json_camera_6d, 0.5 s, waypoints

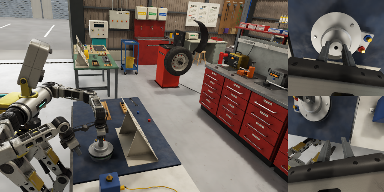R -340 282 1053, 15 73 66, 60 46 -65, 29. L -262 287 1249, -6 91 41, -27 -41 87, 31. Base. Camera 886, 6 -91 -41
{"right": {"position": [-0.340, 0.282, 1.053], "rotation": [0.785, -0.497, 0.369, 0.600, 0.463, -0.653], "gripper": 0.029}, "left": {"position": [-0.262, 0.287, 1.249], "rotation": [-0.962, 0.057, -0.266, -0.266, -0.408, 0.873], "gripper": 0.031}, "base": [0.000, 0.000, 0.000]}

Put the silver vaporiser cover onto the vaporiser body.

{"right": {"position": [-0.341, 0.282, 1.053], "rotation": [0.785, -0.497, 0.369, 0.600, 0.462, -0.653], "gripper": 0.029}, "left": {"position": [-0.263, 0.292, 1.251], "rotation": [-0.961, 0.055, -0.270, -0.269, -0.410, 0.872], "gripper": 0.021}, "base": [0.000, 0.000, 0.000]}
